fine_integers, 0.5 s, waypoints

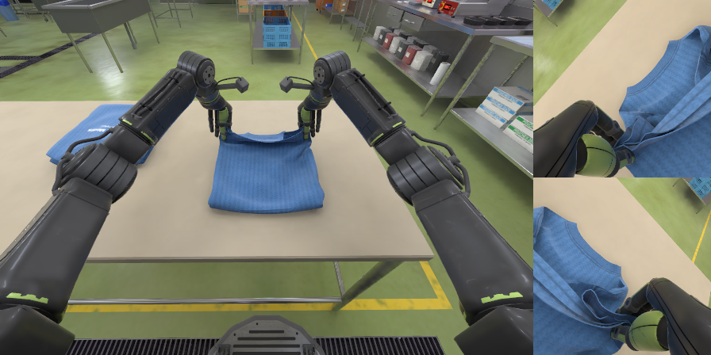R 647 -125 877, -24 -4 -97, 96 17 -24, 0, tips 16 41 126, 23 54 127, 3 52 126, -13 47 122, -27 49 109. L 647 134 877, -23 5 -97, -96 18 24, 0, tips 16 -38 126, 23 -53 126, 4 -52 126, -12 -47 122, -28 -49 109. Base. Head 0 47. Camera 104 0 1262, 68 0 -73, 0 -100 0
64681,-12469,87676,-19159,-22763,2788,0,1559,4069,12566,2305,5360,12659,325,5218,12578,-1260,4743,12187,-2711,4928,10946,64674,13395,87700,19075,-22901,-2796,0,1642,-3830,12561,2253,-5278,12638,407,-5240,12636,-1233,-4696,12174,-2791,-4876,10933,0,0,0,-14,8210

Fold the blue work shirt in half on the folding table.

65917,-12447,86142,-19514,-22338,2804,0,1911,7757,10716,1961,3246,11738,467,4153,12010,-1260,4739,12188,-2705,5013,10947,65901,13321,86136,19485,-22371,-2822,37,1921,-7445,10730,1874,-3180,11681,485,-4087,12018,-1232,-4762,12173,-2767,-4944,10932,9,2,0,-18,8210
